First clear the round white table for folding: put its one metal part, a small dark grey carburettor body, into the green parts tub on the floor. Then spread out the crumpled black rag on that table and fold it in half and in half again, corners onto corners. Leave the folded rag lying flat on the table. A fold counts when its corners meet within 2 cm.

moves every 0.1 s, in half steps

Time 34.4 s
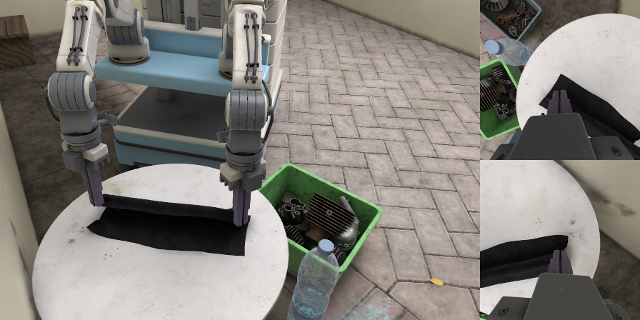C539 R430641389500599488409505541002e422555467 L507641378500599488417493445002e506547453

R499402508476444509500 L499402497477508498500
R500400500477442511500 L498400487477508498500
R498400495476442513500 L496400482475506498500
R498402493476442513500 L495400477475506498500
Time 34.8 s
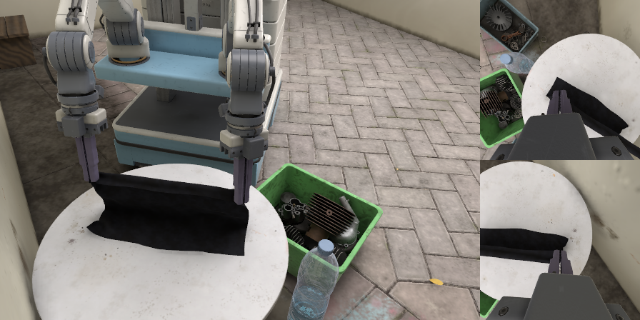C539 R430625390501597475400504509002e421543476 L506625377500597475415487449002e505538462

R496406492476446513500 L495406479477506498500
R498422493482456510500 L496422482481504500500
R498442495486468510500 L498442487487504500500
R499466496492480506500 L499468491492502499500
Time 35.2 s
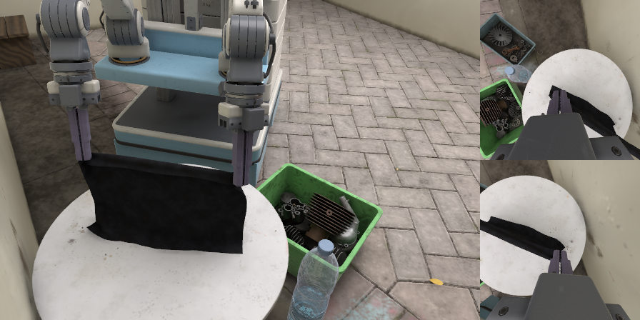C539 R429612389503593464402497483002e420536483 L506612374500593464413482453002e505533468

L499484496
hold
hold
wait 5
R499494497 L501492496
